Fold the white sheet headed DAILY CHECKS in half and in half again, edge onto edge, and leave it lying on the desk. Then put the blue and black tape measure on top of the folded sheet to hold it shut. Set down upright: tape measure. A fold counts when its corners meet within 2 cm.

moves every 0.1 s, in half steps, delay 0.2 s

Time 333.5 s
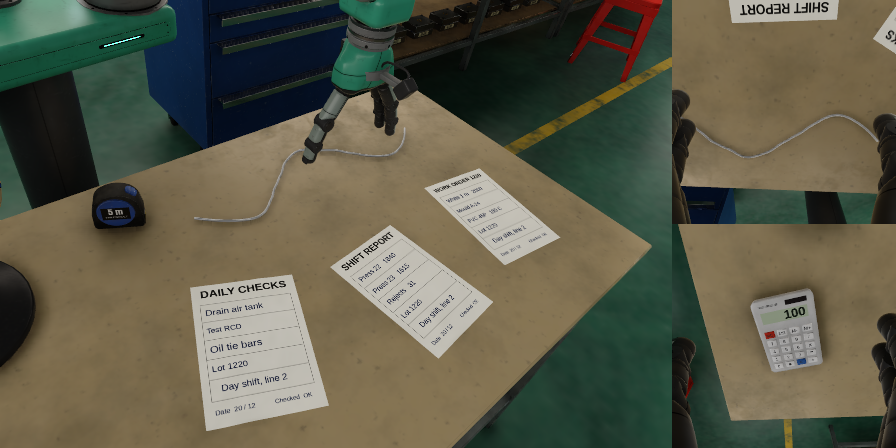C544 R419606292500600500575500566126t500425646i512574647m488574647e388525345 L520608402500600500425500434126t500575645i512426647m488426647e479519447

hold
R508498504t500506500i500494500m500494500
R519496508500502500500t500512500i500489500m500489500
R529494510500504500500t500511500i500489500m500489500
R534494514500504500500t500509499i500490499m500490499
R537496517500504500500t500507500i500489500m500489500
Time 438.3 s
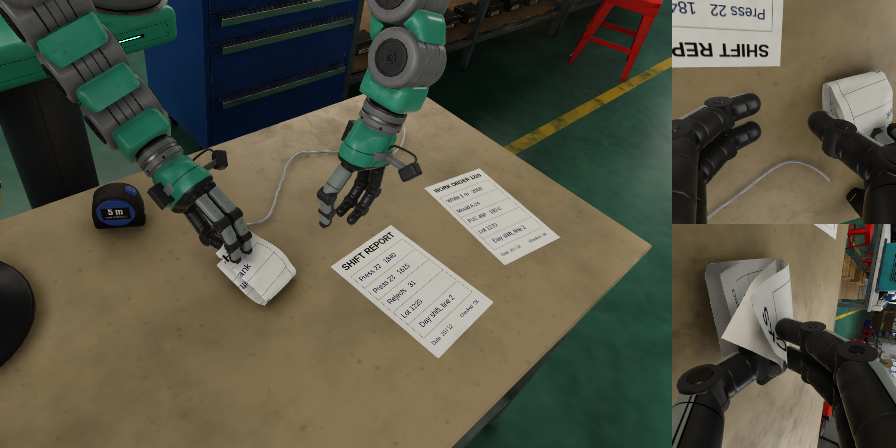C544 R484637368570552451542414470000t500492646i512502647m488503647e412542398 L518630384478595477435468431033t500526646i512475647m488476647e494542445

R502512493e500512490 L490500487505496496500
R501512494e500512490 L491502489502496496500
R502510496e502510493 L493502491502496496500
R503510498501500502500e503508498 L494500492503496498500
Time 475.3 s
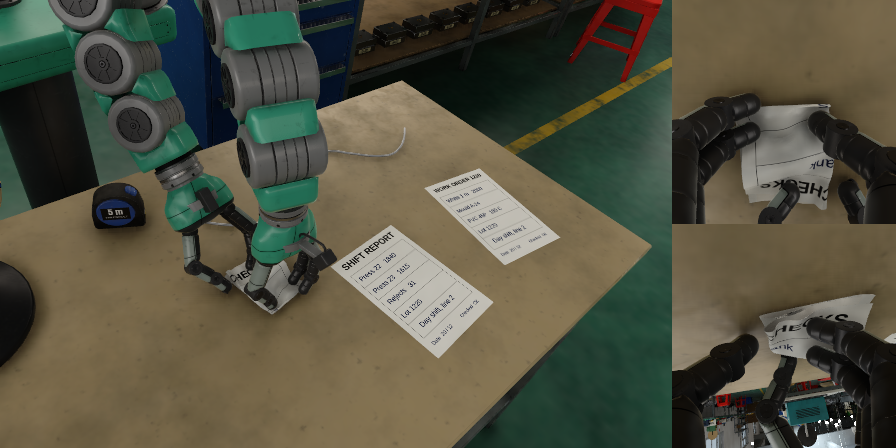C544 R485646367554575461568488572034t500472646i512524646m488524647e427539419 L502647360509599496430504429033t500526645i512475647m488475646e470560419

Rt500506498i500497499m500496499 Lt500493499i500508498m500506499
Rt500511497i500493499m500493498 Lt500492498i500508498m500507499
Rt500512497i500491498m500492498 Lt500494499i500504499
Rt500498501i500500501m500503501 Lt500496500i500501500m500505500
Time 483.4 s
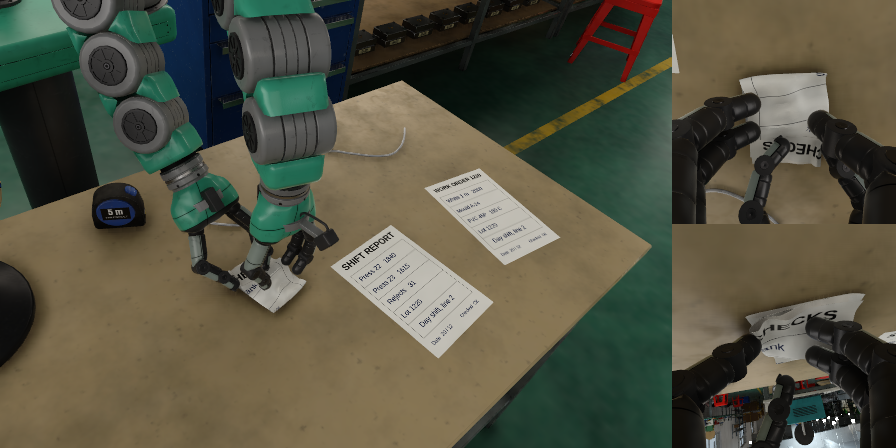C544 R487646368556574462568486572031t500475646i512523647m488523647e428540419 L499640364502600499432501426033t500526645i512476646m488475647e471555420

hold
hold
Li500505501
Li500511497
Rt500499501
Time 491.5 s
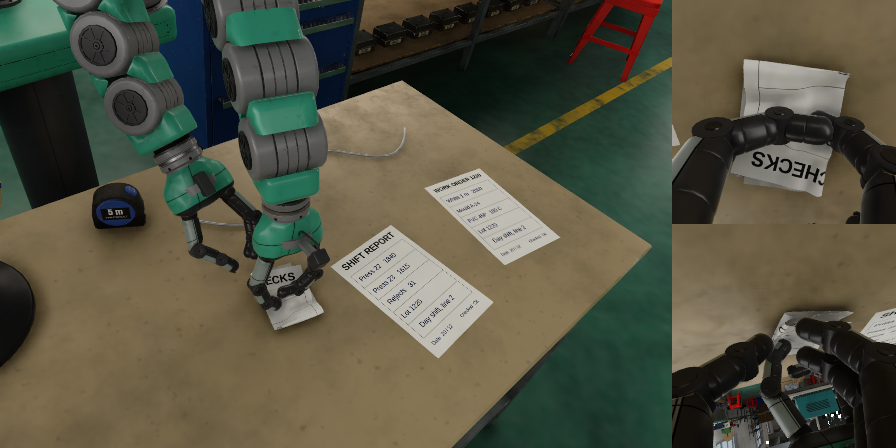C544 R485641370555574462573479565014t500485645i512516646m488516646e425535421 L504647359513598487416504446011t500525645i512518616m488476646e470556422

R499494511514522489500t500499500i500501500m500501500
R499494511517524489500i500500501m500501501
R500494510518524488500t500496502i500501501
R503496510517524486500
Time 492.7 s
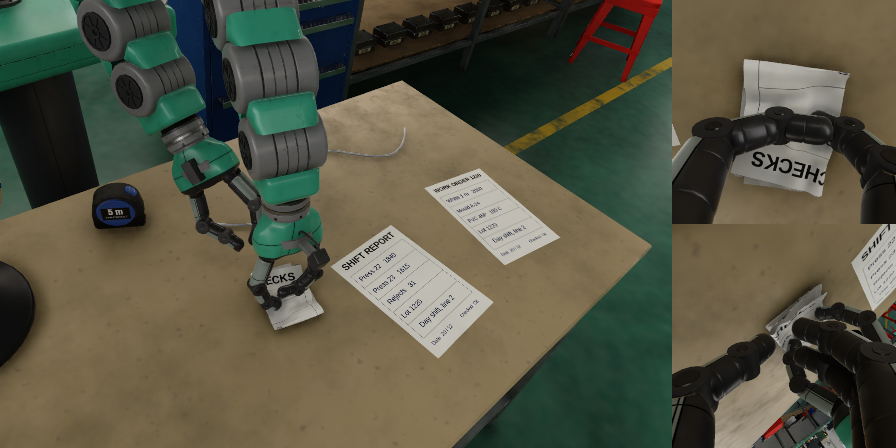C544 R486637376555573460582443507012t500485646i512514646m488514647e424531423 L504647359513598487416504446011t500526645i512518616m488476646e470556422

R505498506516522488500
R505498506514522489500
R505498503514520489500
R505500503514518489500
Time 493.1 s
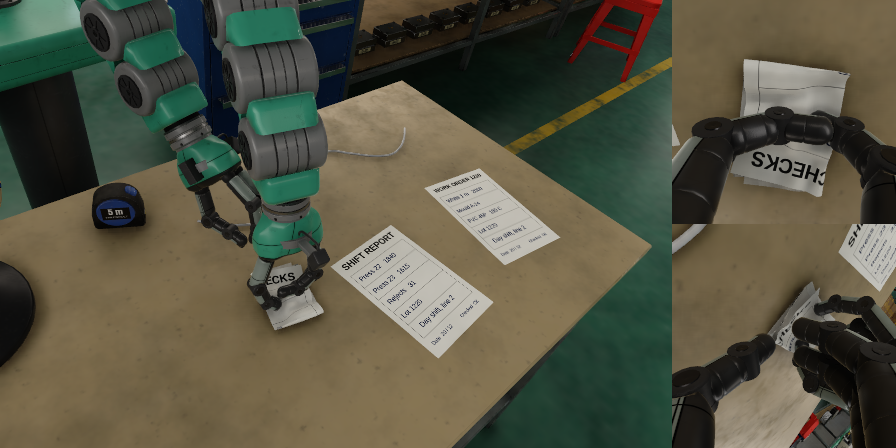C544 R486637378555573459575435486012t500485646i512514646m488514647e424530423 L504647359513598487416504446011t500525645i512518616m488476646e470556422

R504500505513518490500
R502500506511516491500
R502500506511514491500
R502500503509512493500
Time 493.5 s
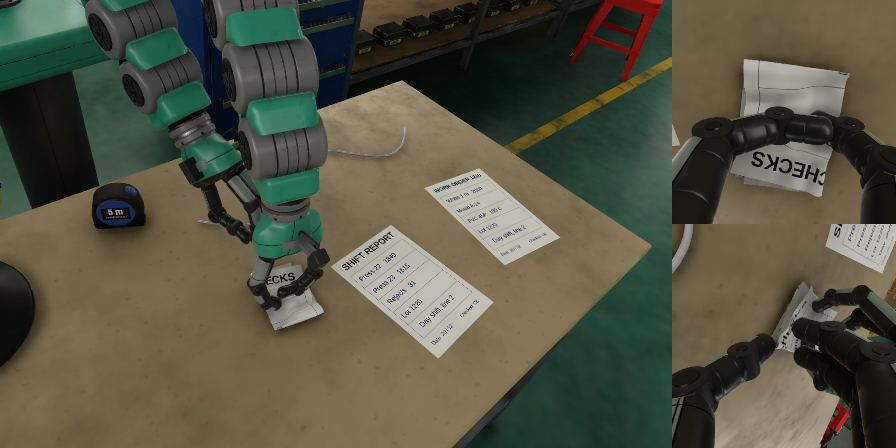C544 R487637379555573459566432469012t500485646i512514646m488514647e424530422 L504647359513598487416504446011t500525645i512518616m488476646e470556422

R502502503506510495500
R501502502503506498500
R501500502
hold
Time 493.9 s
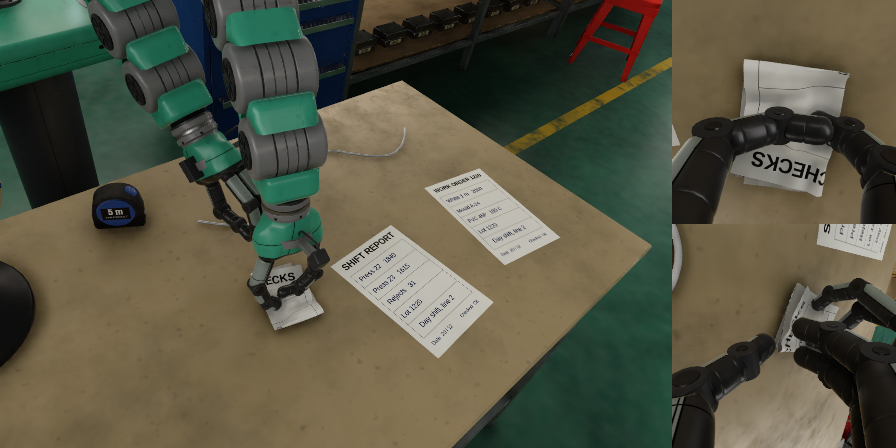C544 R488637379555572458559431458012t500485646i512514646m488514647e424530422 L504647359513598487416504446011t500525645i512518616m488476646e470556422

hold
hold
L498506501501498502500
L497506502501494502500
L497506505502492503500
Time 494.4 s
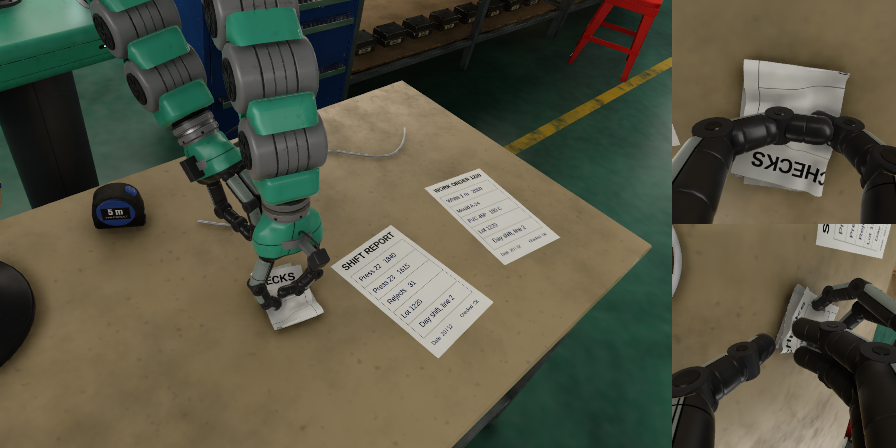C544 R488637380555572458559431458012t500485646i512514646m488514647e425530422 L504647359513598487416504446011t500525645i512518616m488476646e470556422

L495506507504492502500
L494506505504490505500
L492506506504490505500
L493504508504488505500
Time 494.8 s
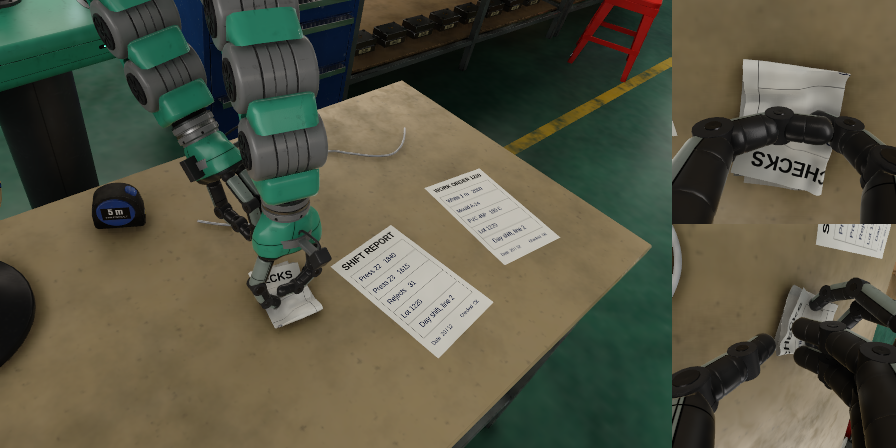C544 R488637380555572458559431458012t500485646i512514646m488514647e425530422 L503647360512599489419504442011t500525645i512518616m488475646e470556421

L493504508505486506500
L493504508505486506500
L491504507505486506500
L492504506504486505500
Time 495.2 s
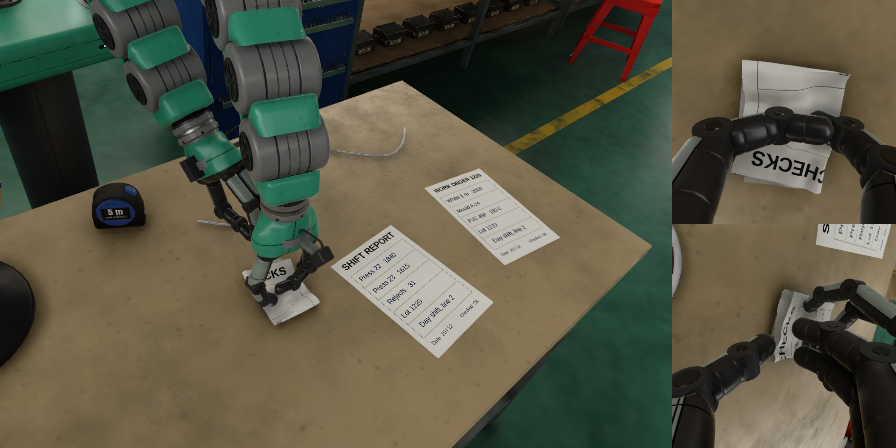C544 R488637380555572458559431458012t500485646i512514646m488514647e425530422 L502647361509599493424502435011t500525645i512518616m488475646e470556420

L493502508504486505500
L493502508505488506500
L492502509503488508500
L493502508502488506500
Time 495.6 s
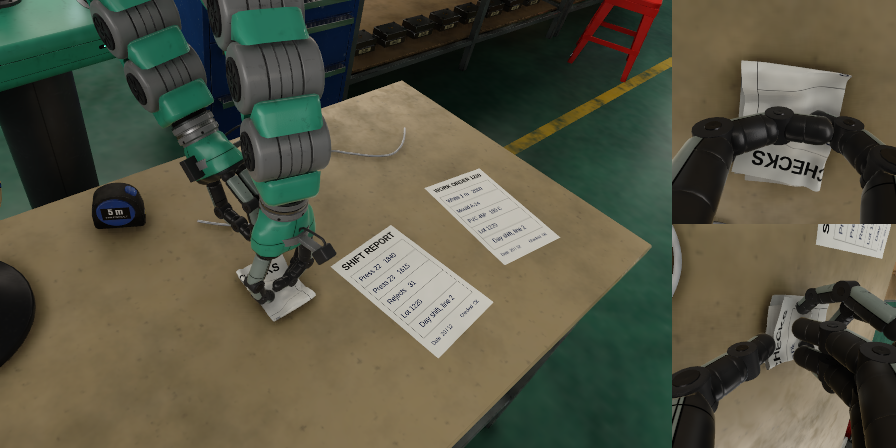C544 R488637380555572458559431458012t500485646i512514646m488514647e425530422 L501647363506600496430501428011t500525645i512518616m488475646e471557420

L493502508504488505500
L495502507504488505500
L495502507502490503500
L495502507502492503500
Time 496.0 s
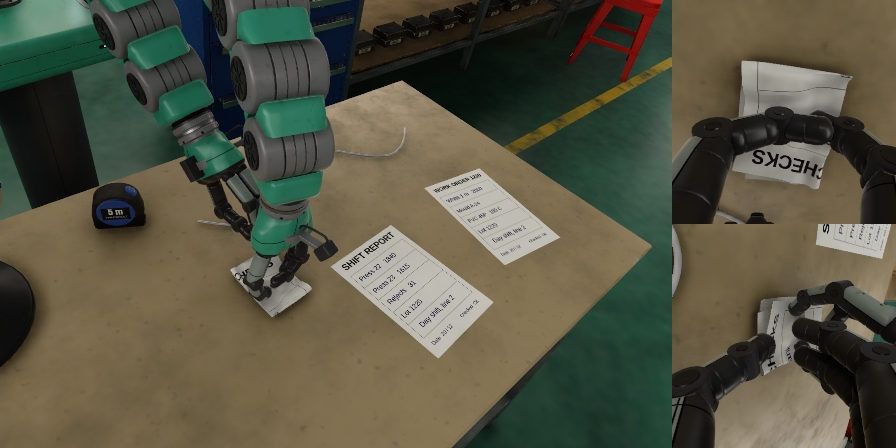C544 R488637380555572458559431458012t500485646i512514646m488514647e425530422 L499647365502600499436500423011t500525645i512518616m488475646e471557419

L495502504502494503500
L497502502
hold
hold
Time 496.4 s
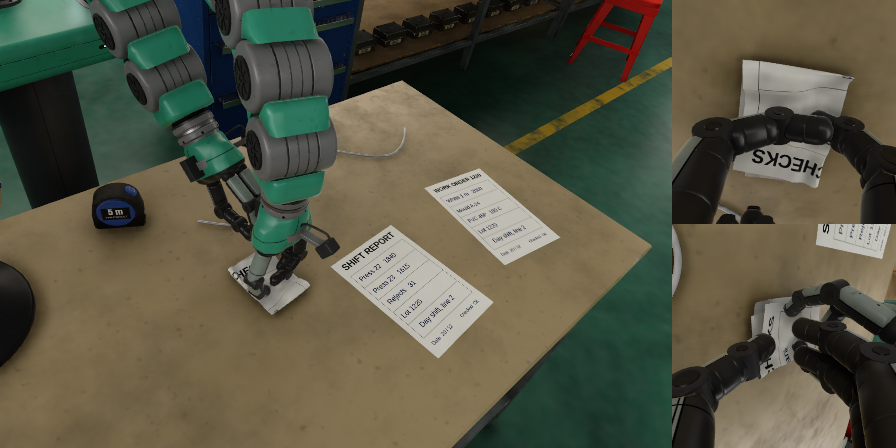C544 R488637380555572458559431458012t500485646i512514646m488514647e425530422 L499647366499600500441500419012t500526645i512518616m488475646e472557419

hold
R500502500502502499500
R500506500503504498500 L498504501
R499508498505504496500
R499510498503506495500
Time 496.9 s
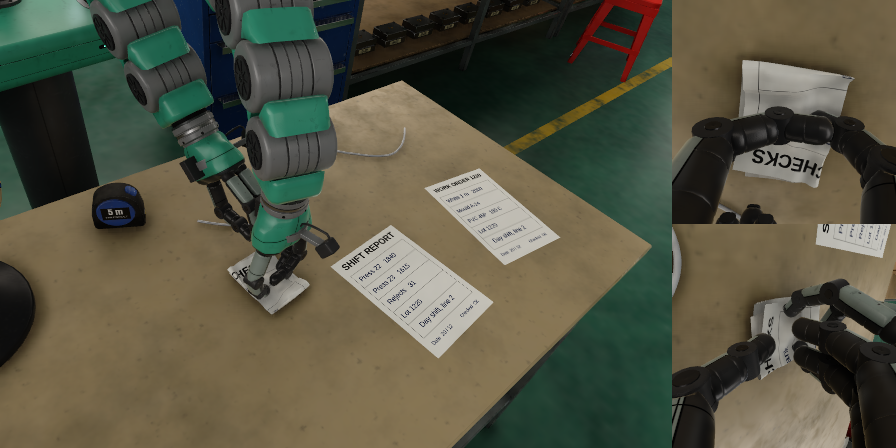C544 R488637380555572458558431457012t500485646i512514646m488514647e425530422 L498647366499600500442500419012t500525645i512518616m488475646e472557419

R499510498505508493500
R499510496505508493500
R501508494505508493500
R502508493506508495500
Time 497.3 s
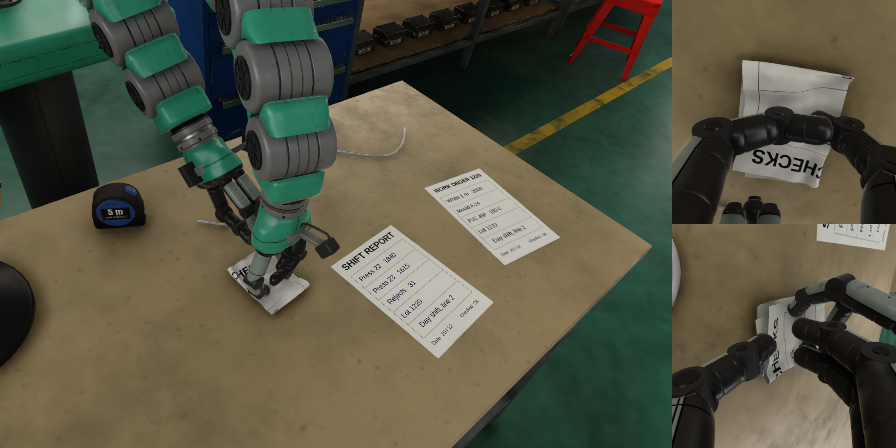C544 R488639379556572458553430451012t500485646i512514646m488514647e424532419 L498647366499600500442500419012t500525645i512518616m488475646e472557419

R505506493506508495500
R508504491508508494500
R510506490508508494500
R510506487506508495500
